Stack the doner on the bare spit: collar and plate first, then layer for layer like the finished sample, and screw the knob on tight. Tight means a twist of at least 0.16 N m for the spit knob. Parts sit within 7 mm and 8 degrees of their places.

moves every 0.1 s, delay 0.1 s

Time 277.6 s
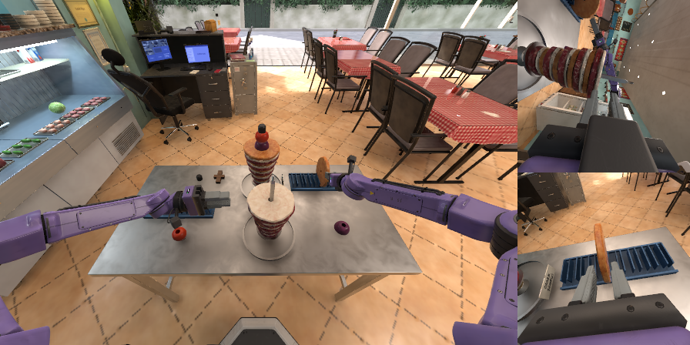C545 R582647394500557582600500500029e615576283 L473616338599502510502400505022e373575275 E500545

L463510499484495503500
L465512500482495504507
L466514501481495504500
L467516501481494504506
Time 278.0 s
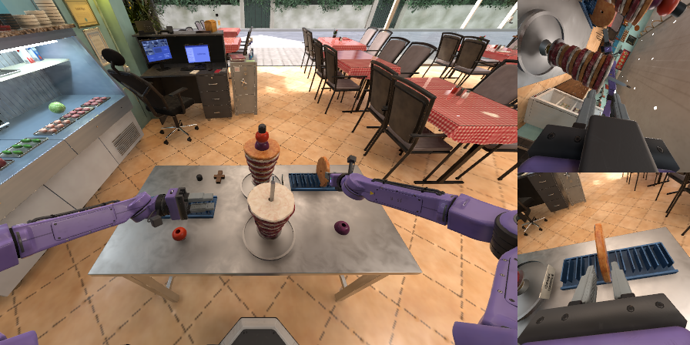C545 R582647394500557582600500500029e615576283 L459620338598509515505404526029e369575266 E500545

L467517500481494504500
L467517499481494504505
L467516499481495504500
L468515500481495504505
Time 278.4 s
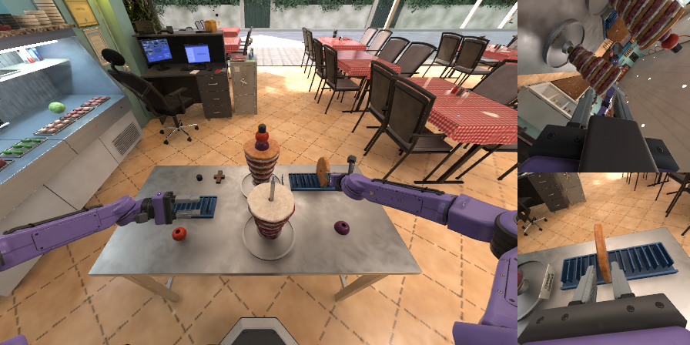C545 R582647394500557582600500500029e615576283 L447627338596518519506413550040e366575260 E500545

L469515500481495504500
L468516500481494504506
L467517499481494504500
L465517498481495504505
